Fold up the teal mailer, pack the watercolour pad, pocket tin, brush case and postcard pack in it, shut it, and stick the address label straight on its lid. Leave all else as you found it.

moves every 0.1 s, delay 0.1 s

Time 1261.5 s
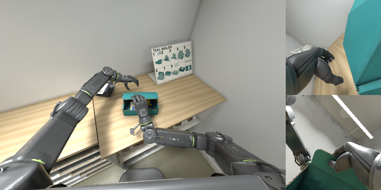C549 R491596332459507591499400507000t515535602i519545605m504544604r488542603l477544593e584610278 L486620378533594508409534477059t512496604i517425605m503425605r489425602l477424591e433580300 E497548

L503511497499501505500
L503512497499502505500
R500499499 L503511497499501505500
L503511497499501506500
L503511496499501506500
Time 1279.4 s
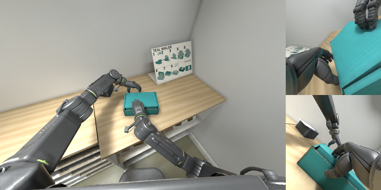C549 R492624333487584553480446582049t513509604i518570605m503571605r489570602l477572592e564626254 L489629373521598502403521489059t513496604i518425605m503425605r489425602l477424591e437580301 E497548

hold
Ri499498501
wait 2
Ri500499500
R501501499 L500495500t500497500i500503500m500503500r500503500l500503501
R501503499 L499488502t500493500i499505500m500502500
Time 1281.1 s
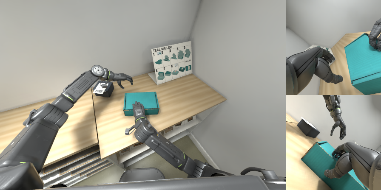C548 R492628333487584553480445581049t513509604i517570605m503571605r489570602l477572592e565626253 L474608370536592515414539467052t512493605i518428605m503428605r489427602l477427592e409581288 E497548

L471496480505484492500
Ri501499500 L471497480505484492500
L472497481505484492500
Ri500499500 L472498481506484492500
Rm501495500 L473498480506484492500
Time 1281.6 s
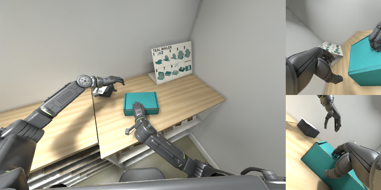C548 R492628333487583554481445581049t513509604i518570605m503571605r489570602l477572592e565626253 L461606363540586532430552451052t512493605i518428605m503428605r489427602l477427592e394584272 E497548

L473497480506484492500
L474497480505484492500
L475497480505484493500
L474498481505484493500e478481468
L473499483506484493500e482484469
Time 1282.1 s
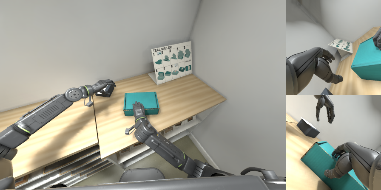C548 R492628333487583554481445581048t513509604i518570605m503571605r489570602l477572592e565626253 L450605355540578548449562441052t512493605i518428605m503428605r489427602l477427592e385580257 E497548

Rm501494500 L473502486507485493500e491501468
L472505492508485494500e502523467
L471508496508484496500e511540466
L467511499508483497500
L465513500508482497500
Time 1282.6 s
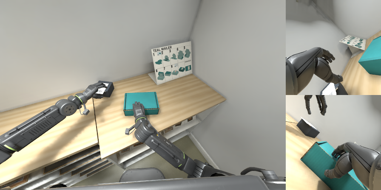C548 R492628333487583554481445581048t513509604i518570605m504571605r489570602l477572592e565626253 L439606353534569564467572439052t512493605i518428605m503428605r489427602l477427592e385587244 E497548

L463515500508482497500
L464516500507481497500
L464516500507481497500
L467515500507483498500
Rm500493500 L473512500506486498500
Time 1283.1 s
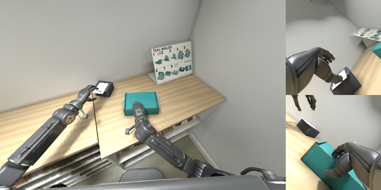C548 R492627333487583554481445581048t513509604i518570605m504571605r489570602l477572592e565626253 L425611353521561576483579441052t512493605i518428605m503428605r489427602l477427592e395604234 E497548

L481509500504490499500
L489505500
L495502500501496500500
hold
hold
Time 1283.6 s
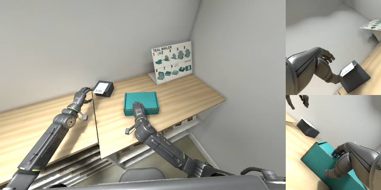C548 R492627333487583554481445581048t513509604i518570605m503570605r489570602l477572592e565626253 L419614353514557581491582443052t512493605i518428605m503428605r489427602l477427592e401609232 E497548

hold
hold
Lt500502500i500497501m500499501
Lt500507500i500492501m500495501r500497500l500499499
Rm501493500 Lt500513499i500489500m500488500r500492501l500495498
Lt500515498i500486498m500485499r500489500l500490496
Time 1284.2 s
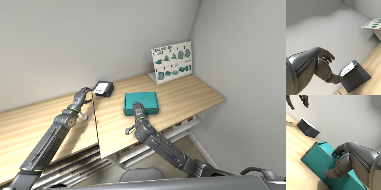C548 R492627333487583554481445581048t513509604i518570605m503570605r489570602l477572592e565626253 L419614353513557581491582443060t512497605i518423606m503425606r489426602l477426592e401609232 E497548

Lt500512498m500487499r500488500l500488495
Lr500491499
Lr500493499
Ll500498499
Rm500492500
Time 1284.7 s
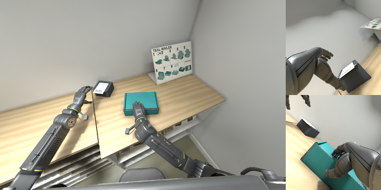C548 R492627333487583554481445581048t513509604i518569605m503570605r489570602l477572592e565626253 L418614353513557581491582443081t512511603i518411604m503411605r489411602l477414587e401609232 E497548

Ll500499499
hold
hold
Rm501492499 Ll500501501
Ll500501501
hold
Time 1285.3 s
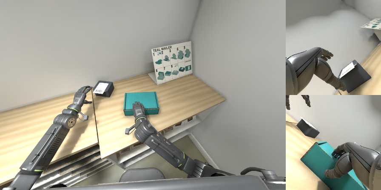C548 R492627333487583554481445581048t513509604i518569605m503570606r489570602l477572592e565626253 L419614353513557581491582443081t512511603i518411604m503411605r489410602l477413586e401609232 E497548

Ll500499499
hold
Ll500499499
Ll500499500
hold
hold
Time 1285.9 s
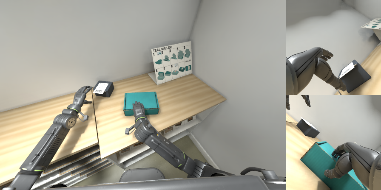C548 R492627333487583554481445581048t513509604i518569605m503570606r489570602l477572592e565626253 L418614353513557581491582443081t512511603i518411604m503411605r489410602l477412585e401609232 E497548

hold
Rm500493498
hold
hold
hold
hold
Ri500501500
Rm501492500
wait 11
Rm500491500
hold
hold
hold
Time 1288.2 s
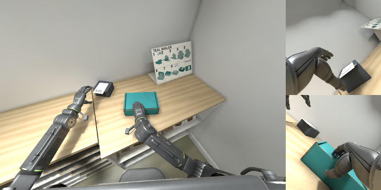C548 R492627333487583554481445581048t513509604i518570605m503570605r489570602l477572592e565626253 L419614353513557581491582443081t512511603i518411604m503411605r489410602l477412586e401609231 E497548

hold
hold
hold
hold
Rm501492499
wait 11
Rm500492498
hold
hold
L502504502502500500500t500490501i500507501m500505500r500505500l500503502
Rm501492499 L503509505504500499500t500484501i500513501m500511500r500511500l500507504
L504513508506500499500t500484501i500514501m500513500r500513500l500509504
Ri500499500 L504515508507499499500t500486500i500512500m500513500r500513500l500510504
Rm501492500 L504515508507499499500t500487500i500512500m500512500r500513500l500509503e503502511
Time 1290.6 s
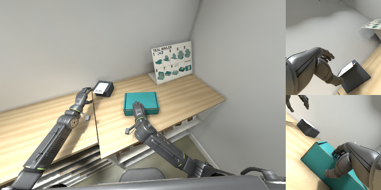C548 R492628333487583554481445581048t513509604i518570605m504570605r489570602l477572592e565626253 L419618356513552584492585449054t512492604i518427605m503425605r489425602l477423590e402610234 E497548

L504515508507499499500t500488500i500511500m500512500r500513500l500510502
L503514509507499499500t500490500i500512500m500512500r500512500l500513501
L503514509506499499500t500497500i500505500m500510500r500505500l500512500
L503511511t500498500i500505500m500505500r500505500l500503500
L503508513503500500500t500498500m500503500r500503500l500504500
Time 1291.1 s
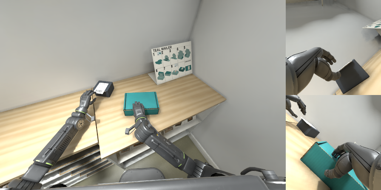C548 R492627333487583554481445581048t513509604i517570605m504570605r489570602l477572592e565626253 L420623360513545589494589456030t512482604i518440606m503440605r489438602l477436592e403610239 E497548

L503506515501500500500t501495499i500505499m500501500l500502500
Rm500491499 L503505515t501500500i500501500m500501500l500501500
L502504514t501496500i500503500m500501500l500501500
L502502512t501489498i500505499m500503499
L502501511t500499500i500501500m500501500
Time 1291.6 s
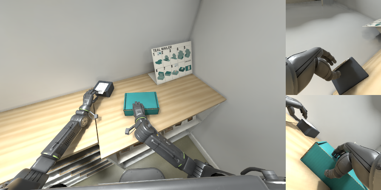C548 R492627333487583554481445581048t513509604i517570605m503570605r489570602l477572592e565626253 L421625366513544589494590456022t513477604i518444605m503441605r489440602l477438592e405611245 E497548

Rm500491500 L502500511t499503500i500497500
L502500510m500499501
L502499509t500504501
L502499506
hold
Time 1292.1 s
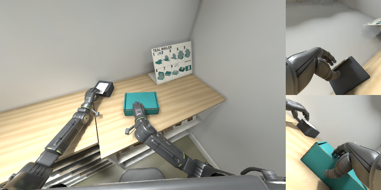C548 R492627333487583554481445581048t513509604i517570605m503570606r489570602l477572592e565626253 L421625370513544589494590456026t513480604i518441605m503441605r489440602l477439592e406610250 E497548

hold
hold
Rm501492499
hold
L501500500
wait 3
Rm500492498 L501499501t500495500i500505500m500506500r500505500l500505500
L502499503
Lt500495500m500506500r500505500l500505500
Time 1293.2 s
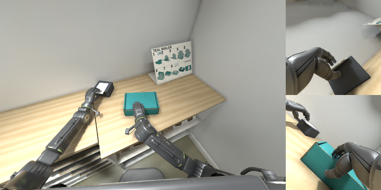C548 R492627333487583554481445581048t513509604i517570605m503570605r489570602l477572592e565626253 L422626371513544589494590456022t513478605i518443605m503444606r489442602l477441592e406610250 E497548

Lt500496500i500505500m500506500r500505500l500506500
Lt500496500i500505500m500506500r500505500l500505500
Lt500496500i500505500m500506500r500505500l500506500
Lt500496500i500505500m500506500r500505500l500506500
Ri500501500m501492499 Lt500495500i500505500m500501499r500505500l500506500
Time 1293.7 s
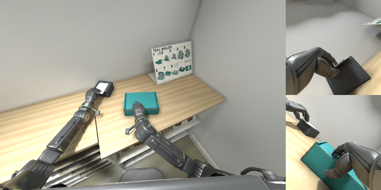C548 R492628333487583554481445581048t513509604i517570605m503570605r489570602l477572592e565626253 L422625371513544589494590456008t513472605i518450605m503452606r489450602l477449592e406610251 E497548

Rm501492499 Lt499495500i500505500r500505500l500506500
Rm501492500 Lt499495500i500506500m500500499r500505500
Lt500495500i500501500r500504500
Rm500491500 Lt501495498i499505498m500502499r500504500l500503500
Ri500499500 Lt502482492i499511495m500505498r501503499
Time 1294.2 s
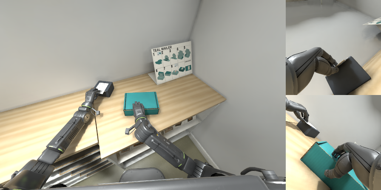C548 R492627333487583554481445581048t513509604i518570605m504570605r489570602l477572592e565626253 L422625371513544589494590456002t512468605i518454607m503453605r489455603l477456592e406610251 E497548

Lt504472484i499516491m500508496r501506497
L500500500t504470483i499517490r501507497
L501499499t504471484i499519490m501508496r501506497l500501499
L500498499m501509496
L500496499r502507497
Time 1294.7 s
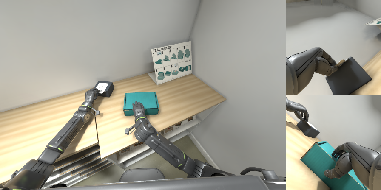C548 R492627333487583554481445581048t513509604i517570605m503570605r489570602l477572592e565626253 L422625371513544589494590457000t512464603i517455605m503455604r489456603l477459592e406610251 E497548

L501495499
L501495499r501506497l500501500
L501494498
L501493498
L501491497
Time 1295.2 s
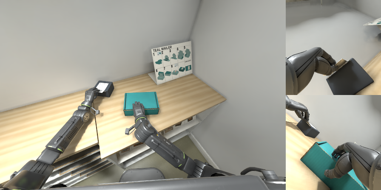C548 R492627333487583554481445581048t513509604i517570605m503570605r489570602l477572592e565626253 L422623371513544589494590456000t513464603i517456605m503456604r490457602l477459591e406610250 E497548

L501491496
L501491497
L500491498
L501491498t503474485i499520490r500502499
L501491498
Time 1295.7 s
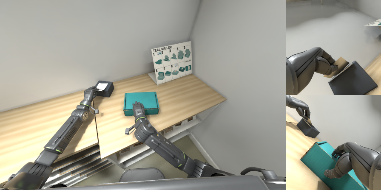C548 R492627333487583554481445581048t513509604i517570605m503570605r489570602l477572592e565626253 L422619370513544589494590456000t513462603i517455606m503456604r490460601l477460591e406610249 E497548

L501492498
Lt502475486
Rm500492498
hold
hold
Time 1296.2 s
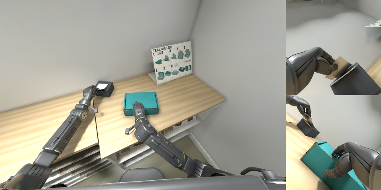C548 R492627333487583554481445581048t513509604i517570605m503570605r489570602l477572592e565626253 L422618370513544589494590456000t513462603i517455606m503456605r490461600l477460591e405610248 E497548

R501494499 L500493498
R502485500499499500500m501492499 L500485497
R509476502499496500500e511495515 L500476495
R519470504499492500500m500503501 L499469492
R531470507499487499500m500506501 L500466486501499500500t501476487
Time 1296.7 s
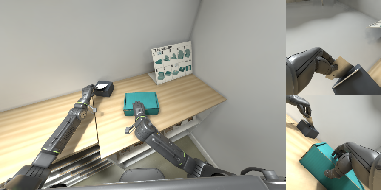C548 R493623333486584553479446581044t513509604i517569605m504562604r489570602l477572592e568625256 L422613369513544589494590456000t513462603i517455606m503456605r490461600l477460591e405610246 E497548

R539472509498483499500m500507501 L500467480
R544474510498481499500 L499469475502499500500
R546473510498480499500 L499471474
R546473510498479499500 L505477475502499500500
R544474511498479499500 L513483479502498500500m502509495
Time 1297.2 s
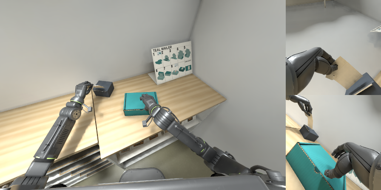C548 R510611338475586545456449574048t513509604i517569605m504570605r489570602l477572592e593613266 L421600360512543589495590457000t513462603i517455606m503456605r490461600l477460591e407613238 E497548

R540480514497479499500 L524491483502498500500
R536487517497480498500 L531496487502497500500
R533492519497480497500 L536499489
R530495520497480497500 L537500490502497500500
R530496521497481497500 L538500490
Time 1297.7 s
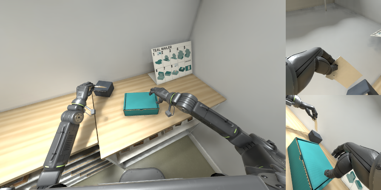C548 R522607343468588534436453561048t513509604i517569605m504570605r489570602l477572592e612591272 L431598355509541591496591459000t513462603i517455606m506456605r490461600l477460591e423622235 E497548

R530497522497481497500 L538500490502497500500
R530497522497481497500 L538500490
R528497522497481497500 L537500490502497499500
R526497522497480497500 L537500489
R524498521498480497500 L537499489502498499500
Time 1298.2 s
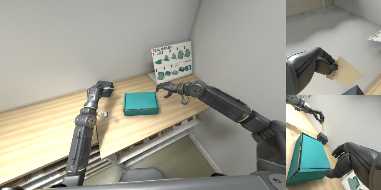C548 R534606352465591521420460544048t513509604i517569605m504570605r489570602l477572592e615580278 L446598351505539592498592461000t513462603i517455606m506456605r490461600l477460591e443627232 E497548

R520498517498482498500 L532500491501498500500
R516497512499486499500 L526499493501498500500
R510498507499491499500 L515499495
hold
L502499498
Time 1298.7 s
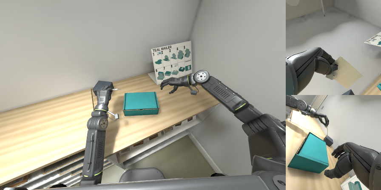C548 R541606357464593511412462527048t513509604i517569605m504570605r489570602l477572592e610581283 L457598349503538592499592462000t513462603i517456606m506456605r490461600l477460591e454628229 E497548

hold
hold
Lt502477487m498510494
hold
hold
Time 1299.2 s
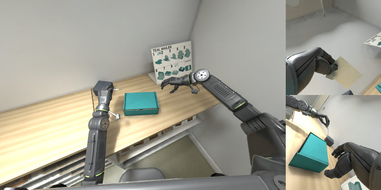C548 R541606358464593511411463527048t513509604i517569605m504570605r489570602l477572592e610581283 L458598349503538592499592462000t512462603i517455606m502456605r490461600l477460591e455628229 E497548

R498499499 L497500498m502508495
hold
hold
R498500499
Re501497501 Lt501477488m500510494
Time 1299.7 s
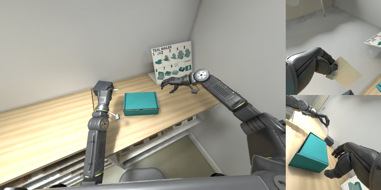C548 R541606358464593511411463527048t513509604i517569605m504570605r489570602l477572592e610581283 L457598348503538592499592462000t513462603i517455606m504455605r490461600l477460591e454628229 E497548

hold
hold
hold
Le489499501
Le482499501
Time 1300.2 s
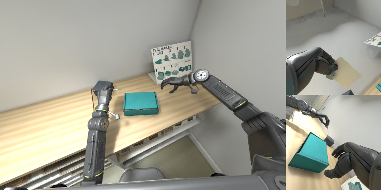C548 R541606358464593511411463527048t513509604i517569605m504570605r489570602l477572592e611580283 L457598348503538592499592462000t512462603i517456606m502456604r490461600l477460591e454628229 E497548

Le478499501
R499499498 Le478499502
Le478499503
Le477499503
Le474498504
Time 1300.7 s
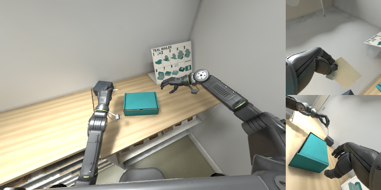C548 R541606358464593511411463527048t513509604i517569605m504570605r489570602l477572592e611580283 L457598348503538592499592462000t512462603i517456606m502456604r490461600l477460591e445628229 E497548

Le471496505
Le465494506
Le459491509
L499499499e450487513
Le441481518
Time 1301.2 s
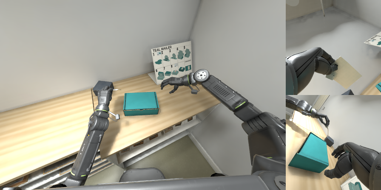C548 R541606358464593511411463527048t513509604i517569605m504570605r489570602l477572592e611580283 L457598348503538592499592462000t512462603i517456606m502456604r490461600l477460591e431625232 E497548

Le434473524
L499499499e432464531
L499499499e434456536
L500500499e446457536
L505500499e469472528
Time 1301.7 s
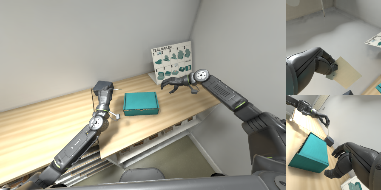C548 R541606358464593511411463527048t513509604i517569605m504570605r489570602l477572592e611580283 L458598349503538593499593462000t512462603i517456606m502456604r490461600l477460591e406612243 E497548

L512501499500499500500
R500499499 L523501499500498500500t501478488
L531501499500497500500
L537500499500497500500e532517515
L539500499500497500500
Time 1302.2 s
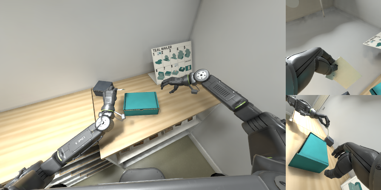C548 R541606358464593511411463527048t513509604i517569605m504570605r489570602l477572592e611580283 L466598349500538593500593462000t512462603i517456606m502456604r490461600l477460591e409613250 E497548

L540500499500497500500
L539500499500497500500
L538500498500497500500
L538500498500497500500e538512513
L538501499500497500500
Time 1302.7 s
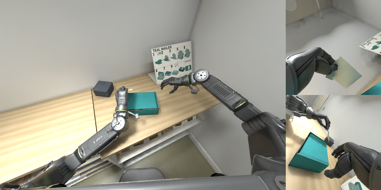C548 R541606358464593511411463527048t513509604i517569605m504570605r489570602l477572592e611580283 L482599349496538593502593463000t512463603i517456606m502456604r490461600l477460591e424619255 E497548

L539502499500497500500
L538502499500497500500
L537503498500497500500
L535509498e533503508
L531514499
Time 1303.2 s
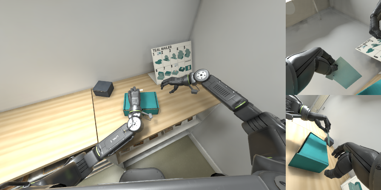C548 R541606358464593511411463527048t513509604i517569605m504570605r489570602l477572592e611580283 L499601349491537592503593463000t512463603i517456606m502456604r490461600l477460591e439622258 E497548

L525516500
L518513500
L510508499t500478489i498520490
hold
hold
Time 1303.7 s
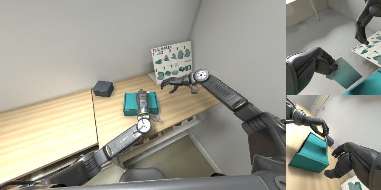C548 R541606358464593511411463527048t513509604i517569605m504570605r489570602l477572592e611580283 L505605349491537592503593463000t512463604i518457605m502456604r490461600l477460591e445622259 E497548

hold
R495499500500499499500t500502500i500499500m500499500r500499500 L500503499
R489499502500498497500t500505500i500495500m500495500r500495500l500496500 L500505500t501476488i497518491m502510494
R481499505499496495500 L501507500
R476499507499494493500i500496500l500496500 L501508500
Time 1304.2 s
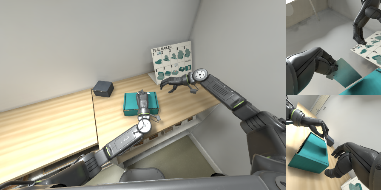C548 R537606359467594509409466524040t513513604i517565605m504566605r489566602l477568592e609580286 L505607349491538592503593463000t511463604i518457606m501456604r490461600l477460591e445622259 E497548

R472499508499493492500t500507500i500497500m500499500l500497500 L500510496
R471499508499493491500t500501500i500499500m499499500l500499500 L500512492
R471499508499492491500t500505500i500497500m500498500l500499500 L499513489
R471499508498493491500t500498500i500501500m500499500 L499513489
R470500508498493491500i500501500 L499512491
